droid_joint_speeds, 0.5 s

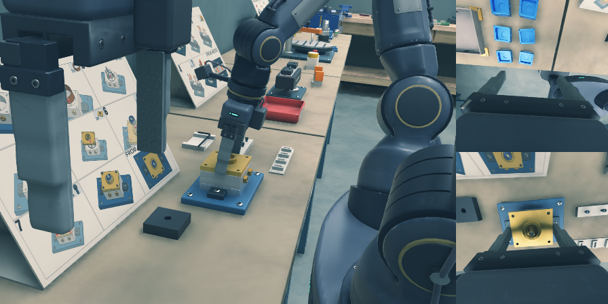R joints 0 17 14 128 -43 39 47, 369 -168 69, 17 0 -99, 0 -100 0, 86. L joints -9 -11 -19 97 -23 90 -11, 303 385 283, 0 0 -100, 0 -100 0, 110. Torso joints 530. Base. Camera 167 624 402, 23 -90 -36, -96 -27 7

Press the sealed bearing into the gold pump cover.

[0.00, 0.00, 0.00, 0.00, 0.00, 0.00, -0.01, 0.10, 0.00, 0.00, 0.00, 0.00, 0.00, 0.00, 0.00, 0.00, 0.000, 0.000, 0.000, 0.000]
